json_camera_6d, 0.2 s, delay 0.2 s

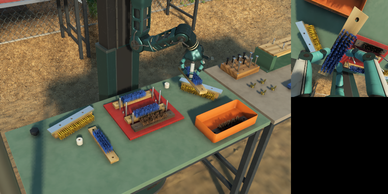R 224 -113 1518, -4 79 61, -93 19 -31, 44, tips 0 -36 153, 24 14 151, -24 14 150. Base. Camera 1044, 4 -79 -61
{"arm": {"position": [0.224, -0.113, 1.518], "rotation": [0.358, 0.577, -0.734, -0.933, 0.190, -0.306], "gripper": 0.044, "thumb": [0.000, -0.036, 0.153], "index": [0.024, 0.014, 0.151], "middle": [-0.024, 0.014, 0.150]}, "base": [0.000, 0.000, 0.000]}

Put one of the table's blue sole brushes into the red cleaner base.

{"arm": {"position": [0.192, -0.070, 1.453], "rotation": [-0.080, 0.602, -0.794, -0.996, -0.073, 0.044], "gripper": 0.029, "thumb": [0.000, -0.025, 0.150], "index": [0.017, 0.010, 0.148], "middle": [-0.018, 0.010, 0.148]}, "base": [0.000, 0.000, 0.000]}
